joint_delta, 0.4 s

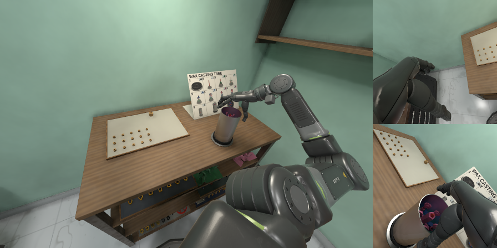R joints 124 126 -86 103 104 -79 -31, 246 -603 196, 18 2 -98, 97 15 18, 96, tips 17 -21 117, 21 114 121, 4 116 120, -13 116 117, -28 113 96. L joints 139 20 -67 88 97 -116 71, 367 50 510, 0 1 -100, -100 0 0, 96, tips 15 12 123, 21 -106 124, 4 -106 125, -13 -107 122, -28 -104 102. Torso joints 250. Head -49 37. Camera 95 -68 530, 48 -60 -64, -75 -66 6

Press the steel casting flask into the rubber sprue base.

R493473611507518409559500t498500500i500503497m500500500r500499500l500500500 L499501500502500501501500 T501
